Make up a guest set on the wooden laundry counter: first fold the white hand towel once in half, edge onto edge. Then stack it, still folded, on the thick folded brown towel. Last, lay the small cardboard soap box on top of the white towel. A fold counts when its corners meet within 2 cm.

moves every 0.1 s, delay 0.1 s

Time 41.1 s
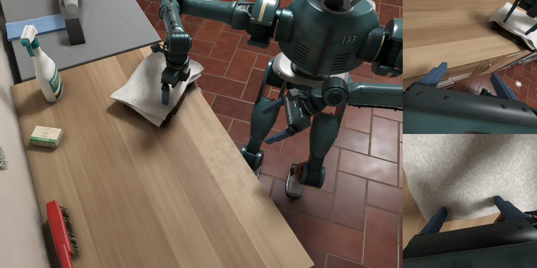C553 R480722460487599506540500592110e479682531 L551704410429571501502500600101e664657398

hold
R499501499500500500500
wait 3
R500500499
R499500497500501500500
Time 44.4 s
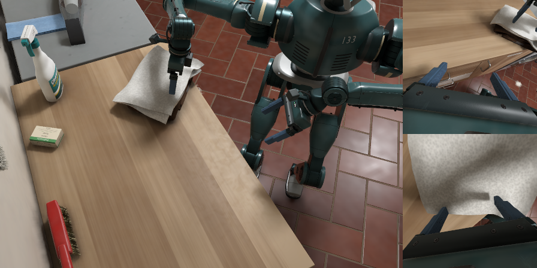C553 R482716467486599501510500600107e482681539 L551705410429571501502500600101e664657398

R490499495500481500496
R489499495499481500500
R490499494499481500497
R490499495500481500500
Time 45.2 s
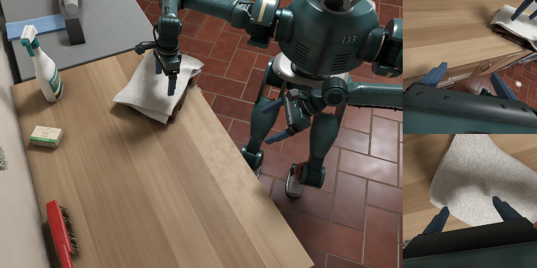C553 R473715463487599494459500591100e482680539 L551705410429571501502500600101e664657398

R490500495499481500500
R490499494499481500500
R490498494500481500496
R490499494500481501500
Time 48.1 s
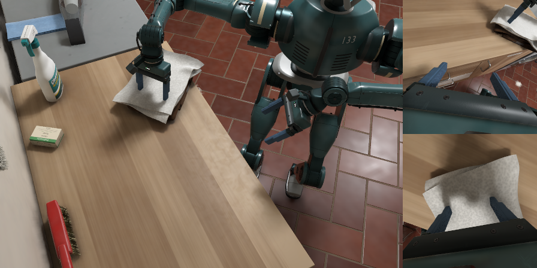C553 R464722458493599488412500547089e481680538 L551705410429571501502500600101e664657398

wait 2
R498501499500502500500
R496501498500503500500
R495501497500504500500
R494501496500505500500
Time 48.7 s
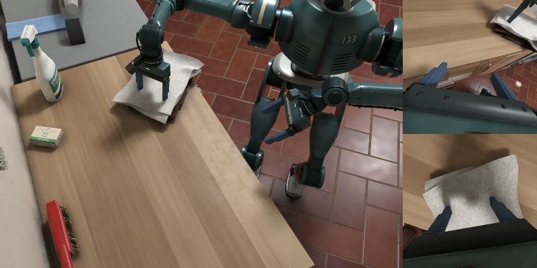C553 R463722458493599488413500549088e481680537 L551704410429570501502500600101e664657398

hold
hold
hold
hold
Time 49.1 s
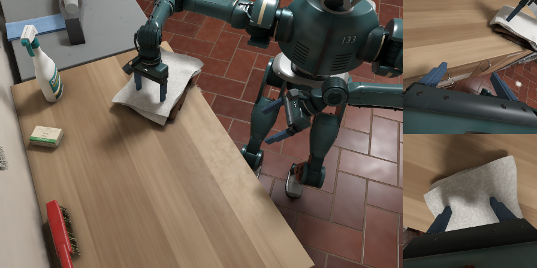C553 R462722457493599488415500553088e481681536 L551705410429571501502500600101e664657398

hold
hold
R499500500500501500504
R499494500500503499500
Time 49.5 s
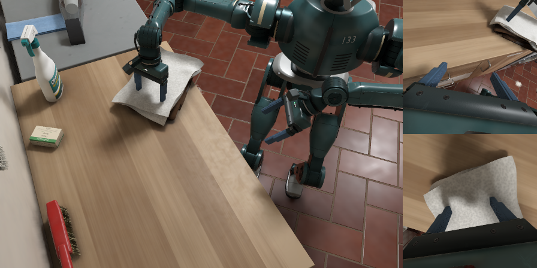C553 R462722457493599488415500553088e481681536 L551704410429570501502500600101e664657398

R499486500499505499505
R502482503499508498500
R506483507500511497500
R511489512500514496500
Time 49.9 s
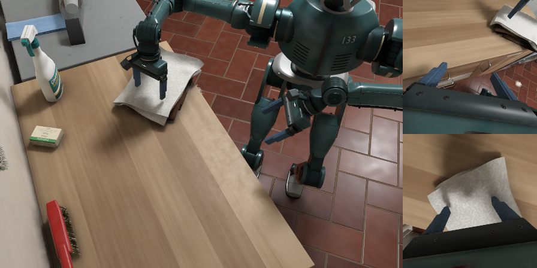C553 R462717457494599488419502559096e480681535 L551705410429571501502500600101e664657398

R515495516499517495503
R517499519499518494500
R518499520500519494500
R518499520500518494500
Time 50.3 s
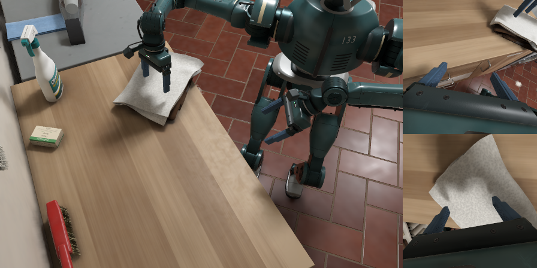C553 R468714463498599488435508576099e483679541 L551705410429571501502500600101e664657398

R517499519500518494504
R517499519500518494500
R517499519500519495500e513500521
R518499520499519495500e515501521
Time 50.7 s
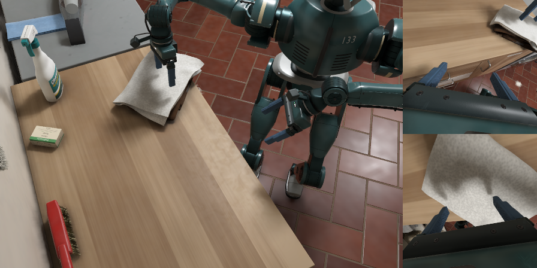C553 R474714471502599488455512589103e488678550 L551705410429571501502500600101e664657398

R518499520499518494503
R518499519500518494500
R517499519500518494500
R517499519499518494500
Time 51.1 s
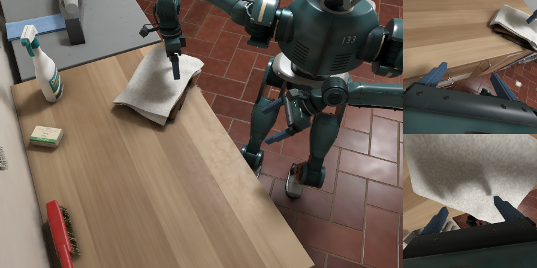C553 R482713480506599485486515598106e494678559 L551705410429571501502500600101e664657398

R517499520499519494503
R518499520500519494500
R517499518500518495500
R515499516500515495500
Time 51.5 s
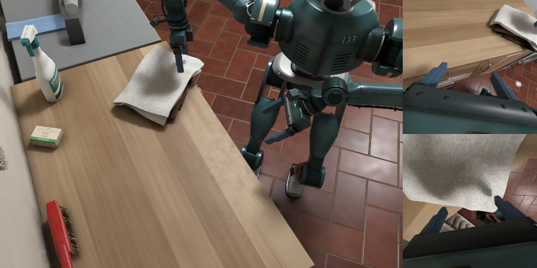C553 R490713488510598482514517598109e504677569 L551705410429571501502500600101e664657398

R512499513500512496500e516504511
R507499507500507498500
R502500503
hold
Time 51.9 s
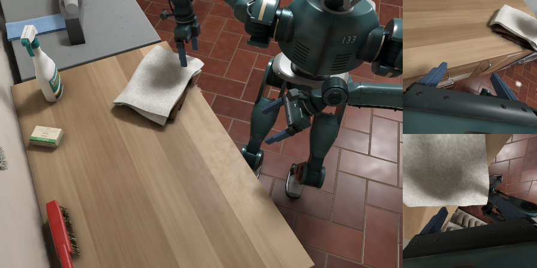C553 R495712494511597480532516593109e511679574 L551705410429571501502500600101e664657398

hold
R497500491502500500500
R493501481505500500493
R488501468509501500500
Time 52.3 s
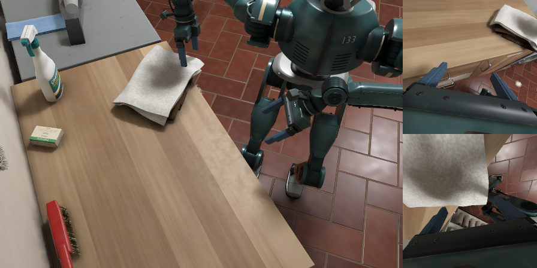C553 R494712493511597481532515593109e509678573 L551704410429570501502500600101e664657398

R485502458511501501489
R483502452513501502500
R483502451513502502494
R483502450513502501500
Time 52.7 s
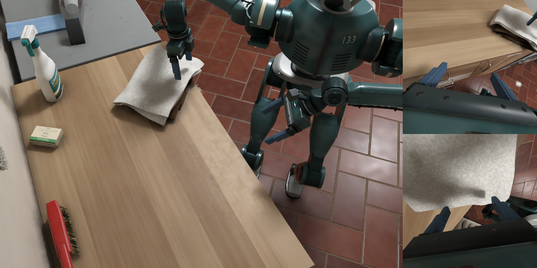C553 R489713479510599493533503594096e489675552 L551705410429571501502500600101e664657398

R483503452512501501496
R486503460510501501500e484514439 Le500500500
R489503469507501501500e492500457 Le500500500
R490501474505501501500e496491467 Le500500500
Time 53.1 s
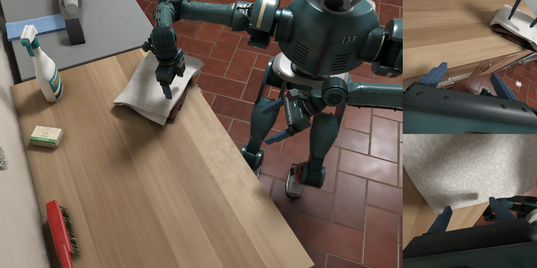C553 R482715457509599513536484592086e477683522 L551705410429571501502500600101e664657398

R489505474505500501500e499491469
R487510473504500500500
R488511478503500500500
R491509485
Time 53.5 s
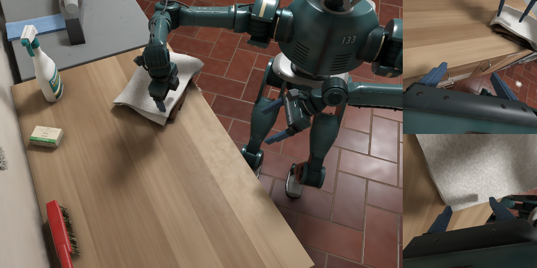C553 R477717446509597521536477590086e476680507 L551705410429571501502500600101e664657398

R495505491
R498502496500500500500
hold
hold
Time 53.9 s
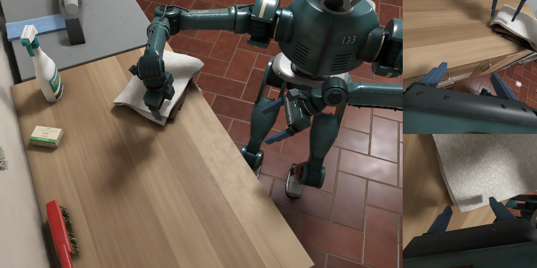C553 R475719441509597522536476590086e476681502 L551705410429571501502500600101e664657398

R501505501500500500495
R501510502500500500493
R500513502
R500512501
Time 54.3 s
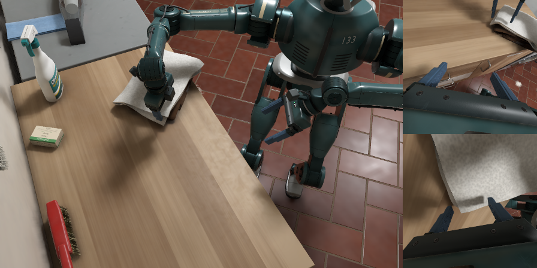C553 R475721442509597523536476590079e476681503 L551705410429571501502500600101e664657398

R501508500
hold
hold
R500500500
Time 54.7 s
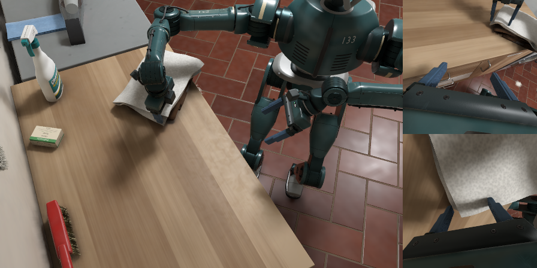C553 R475725442509597523536476590079e476682504 L551705410429571501502500600101e664657398

R500500501499500500494
hold
R501500502498500501492
R501500503498500501500
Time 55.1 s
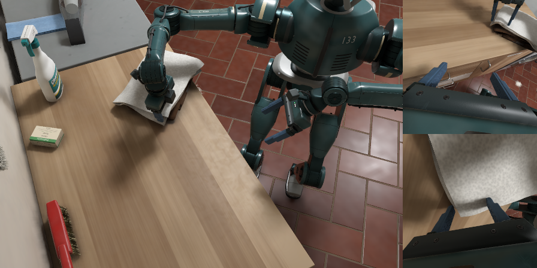C553 R475724442509597522536476590069e476682504 L551705410429571501502500600101e664657398

R501499504497500501494
R501499504
R501500503498500501497
R501500502498500501490
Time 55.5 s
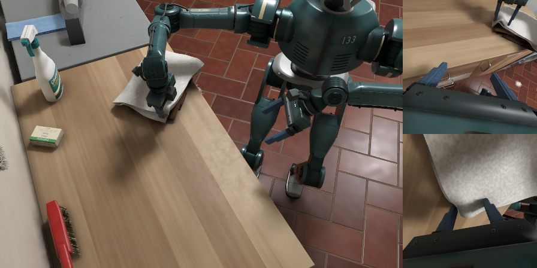C553 R476724444508598519536480591058e476682507 L551705410429571501502500600101e664657398

R501500501499500500500
R500501499500500500509
R500501499500500500500
R500501499
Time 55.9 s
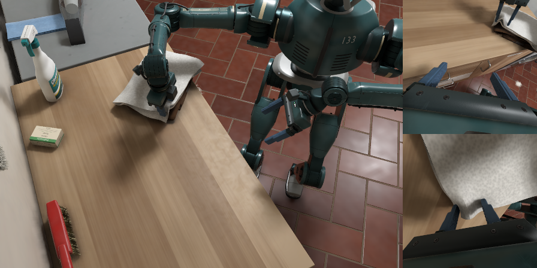C553 R476724444507598518537481591051e476682508 L551705410429571501502500600101e664657398

hold
hold
hold
hold
hold
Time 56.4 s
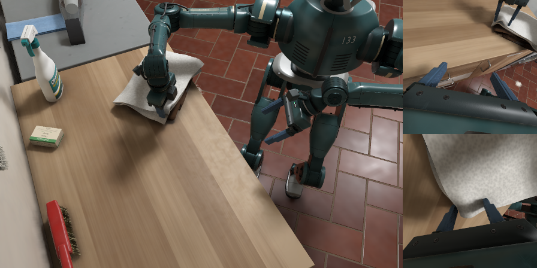C553 R476724444507598518537481591060e476682508 L551705410429571501502500600101e664657398

hold
R500499502495500502493
R501498503491500503490
R501497504488500504490
R501498503488500505490
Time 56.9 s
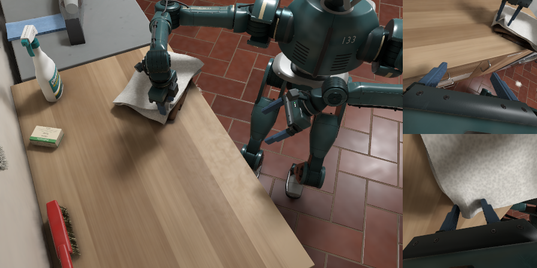C553 R476723445504599510537490592048e476682512 L551704410429570501502500600101e664657398

R502498503490501504500
R502499504492501503490
R502500505495500502490
R502500506498500501490
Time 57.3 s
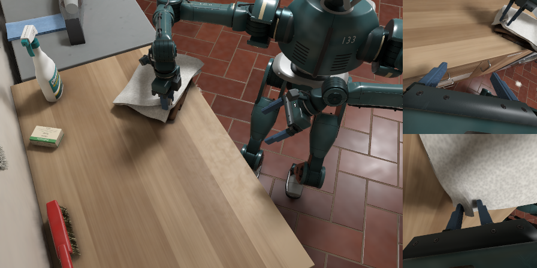C553 R477722446498600496538505593031e477682521 L551705410429571501502500600101e664657398

R503501506500500500490
R502501506500500499494
R502500504
hold
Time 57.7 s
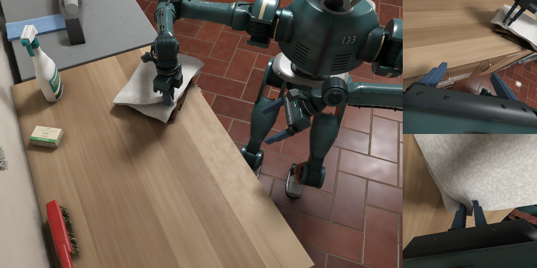C553 R478722448498600494538506593017e477682525 L551705410429571501502500600101e664657398

R500500500501500500500
R500501500501500500491
R500501500500500500491
R500500500500500500495
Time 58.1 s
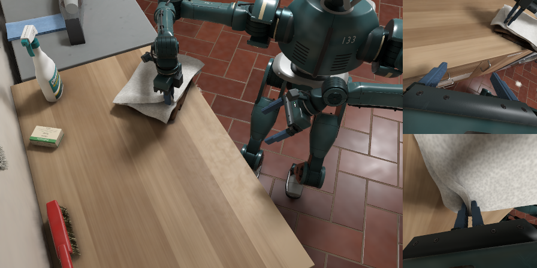C553 R478722449498600495537505593010e478682525 L551705410429571501502500600101e664657398

R500500500500500500495
R500501499500500500495
hold
hold
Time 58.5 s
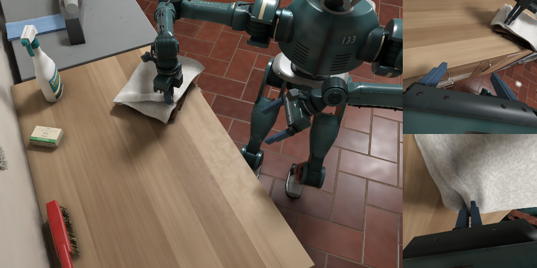C553 R478722449498600495537505593006e477682525 L551705410429571501502500600101e664657398

hold
hold
hold
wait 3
R500497499
